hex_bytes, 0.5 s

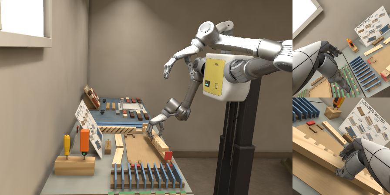R 91 535 1526, -1 100 -1, -97 -1 -26, 33, tips 15 26 134, 25 73 135, 6 76 135, -11 75 131. L 161 109 1155, 0 100 0, 100 0 7, 104, tips 9 10 133, 25 -112 135, 6 -113 135, -11 -113 131. Base. Camera 1475, 1 18 98, 100 -6 0

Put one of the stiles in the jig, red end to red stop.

7DD6278E77FD807973D438008008008008008008008008008008008007FF7FC802800800800000800800800800800800800800800800800800800800800
